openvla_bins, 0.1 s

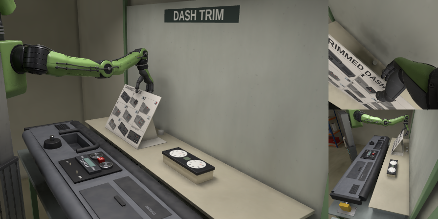R -135 -96 1777, -33 93 -17, 71 36 61, 39, tips 15 19 124, 21 73 125, 4 73 125, -13 74 121. Base. Camera 1505, 1 -96 -27

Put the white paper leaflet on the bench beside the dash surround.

128 128 128 128 128 128 83 128 129 128 128 127 128 128 127 128 128 127 128 128 128 128
